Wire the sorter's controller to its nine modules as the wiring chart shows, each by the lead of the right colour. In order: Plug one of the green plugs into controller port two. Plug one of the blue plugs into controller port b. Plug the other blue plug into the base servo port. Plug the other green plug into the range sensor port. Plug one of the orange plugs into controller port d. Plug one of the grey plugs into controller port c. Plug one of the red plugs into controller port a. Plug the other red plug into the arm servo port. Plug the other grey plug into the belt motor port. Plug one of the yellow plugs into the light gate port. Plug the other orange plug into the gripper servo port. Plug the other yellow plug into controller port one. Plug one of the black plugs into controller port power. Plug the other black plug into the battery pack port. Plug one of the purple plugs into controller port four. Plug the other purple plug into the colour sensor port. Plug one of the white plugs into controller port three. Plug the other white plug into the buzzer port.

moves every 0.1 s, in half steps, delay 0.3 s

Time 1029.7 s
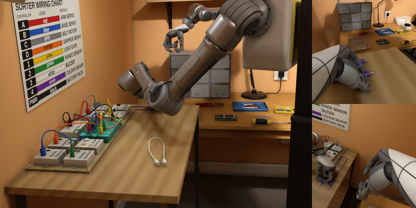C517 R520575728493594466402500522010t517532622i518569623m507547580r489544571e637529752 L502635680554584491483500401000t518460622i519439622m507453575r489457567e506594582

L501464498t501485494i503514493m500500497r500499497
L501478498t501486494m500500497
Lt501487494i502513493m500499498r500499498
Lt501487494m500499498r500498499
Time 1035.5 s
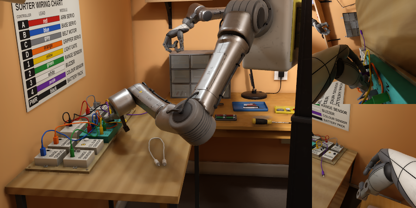C517 R520575728493594466402500522010t517532622i518569623m507547580r489544571e637529752 L449621614431552551443504418000t518460622i519439623m507451567r489453560e521588500

L500514500t504469484
L500520500t504469484
L502524501t504469483i506527481
L502528501t504469483
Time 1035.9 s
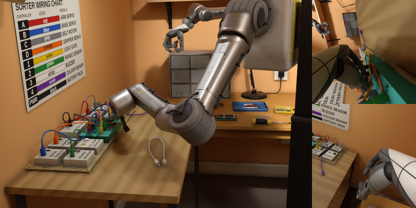C517 R520575728493594466402500522010t517532622i518569623m507547580r489544571e637529752 L449621614431552551443504418000t518460622i520439623m507451567r489453560e521588500

L502528501t504469484
Lt504469484
L502522501t504469484
Lt504469484
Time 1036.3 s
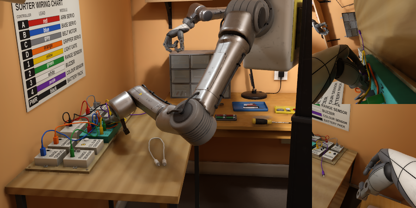C517 R520575728492594466402500522010t517532622i518569623m507547580r489544571e637529752 L448623614431551551443504418000t518461622i519440622m507451567r489453560e521588501

Lt504469484
L502516501t503472486i505524484m500500501r500501501
L503504499500500500500t501484494i502513493m500501506r500502505
L503498499t500500499i500498500r500501506
L500494500t499505500i499493501m500501511r500503508
L500490500t499506500i499492501r500502507
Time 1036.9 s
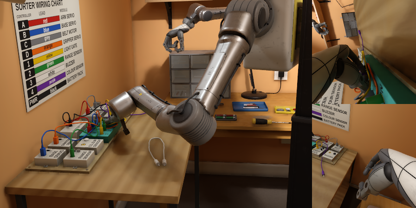C517 R520575728492594466402500522010t517532622i518569623m507547580r489544571e637529752 L449623614431551551443504418000t518461622i519440622m507452568r489454561e521589501

L500486500501500503500t499505501i499493501
Lt499504501i499498501
Li500501500
Lt500499500
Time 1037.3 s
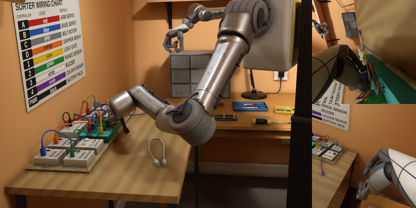C517 R520575728493594466402500522010t517532622i518569623m507547580r489544571e637529752 L448622614431551551443504418006t517465622i518432623m507453579r489457570e521588500

Lt500499500
Lt500498500
hold
Lt500498500i500502500
Lt501495500i501505500
Lt501495500
Lt501495500i501505500
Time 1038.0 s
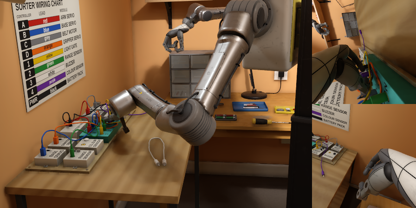C517 R520575728493594466402500522010t517532622i518569623m507547580r489544571e637529752 L448621614430550551443503418007t517466622i518432624m507453580r489457571e521588500

Lt500500499i500505500
Lt501493497i501507497
Lt502480492i503518490m500500497r500499497
Lt504470486i506526482r500500497
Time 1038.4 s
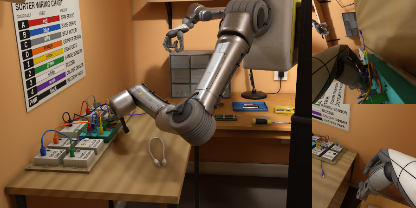C517 R520575728493594466402500522010t517532622i518569623m507547580r489544571e637529752 L448621614430550551443503418001t517462623i519436624m507453580r489457571e521588500

Lt504468484i505528480m500500496r500500497
L503502499t504470484m500500497r500500497
L503506499t504472486i505526483m500500497r500500497
L502516501t502476489i504521487m500500497r500500497
